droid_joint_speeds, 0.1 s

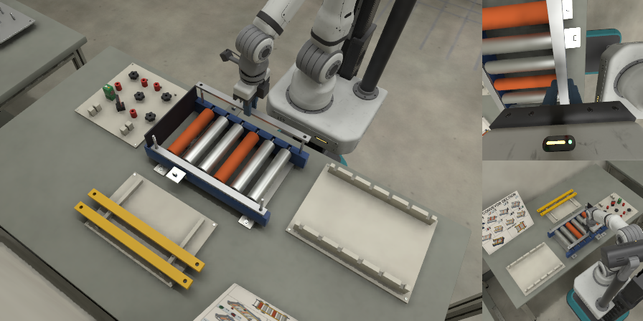R joints 15 -10 139 0 51 74, 331 -74 962, 0 0 -100, -100 -2 0, 19. Torso joints 416. Base. Camera 911 269 1722, -46 -29 -84, -56 83 2

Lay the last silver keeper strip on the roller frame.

[0.01, 0.04, 0.04, 0.00, -0.08, -0.01, 0.91, 0.000, 0.000, 0.000, 0.00]
